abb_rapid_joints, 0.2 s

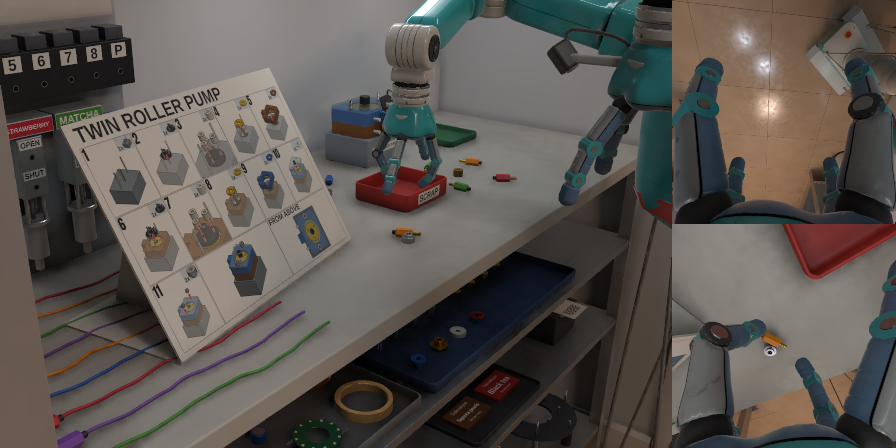R joints 96 70 -95 105 102 -74 -95, 462 -295 87, 0 0 -100, -82 57 0, 43, tips 0 -31 123, 96 0 108, 0 25 124, -96 0 109. L joints 88 69 -50 105 -72 112 -30, 418 280 265, 0 0 -100, 0 -100 0, 126, tips 0 73 123, 73 0 123, 0 -73 123, -73 0 123. Torso joints 408. Base. Camera 808 845 484, -18 -91 -37, -98 19 1
T_ROB_R: MoveAbsJ [95.8,70.0,-94.9,104.5,102.5,-74.3,-94.7], vmax, fine, tool0;
T_ROB_R: g_MoveTo 43.2;
T_ROB_R: Set_thumb [0.0,-31.2,123.4];
T_ROB_R: Set_index [96.2,0.0,108.3];
T_ROB_R: Set_middle [0.0,25.5,123.6];
T_ROB_R: Set_ring [-95.9,0.0,108.9];
T_ROB_L: MoveAbsJ [87.7,69.0,-49.6,104.6,-71.8,111.9,-29.8], vmax, fine, tool0;
T_ROB_L: g_MoveTo 126.1;
T_ROB_L: Set_thumb [0.0,72.7,123.1];
T_ROB_L: Set_index [72.8,0.0,123.1];
T_ROB_L: Set_middle [0.0,-72.8,123.1];
T_ROB_L: Set_ring [-72.8,0.0,123.1];
Set_torso [408.0];
Set_base [0.0,0.0,0.0];

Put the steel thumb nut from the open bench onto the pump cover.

T_ROB_R: MoveAbsJ [95.4,67.8,-94.7,104.0,102.0,-74.0,-94.0], vmax, fine, tool0;
T_ROB_R: g_MoveTo 31.3;
T_ROB_R: Set_thumb [0.0,-27.2,122.4];
T_ROB_R: Set_index [95.7,0.0,108.8];
T_ROB_R: Set_middle [0.0,15.5,120.6];
T_ROB_R: Set_ring [-96.2,0.0,108.6];
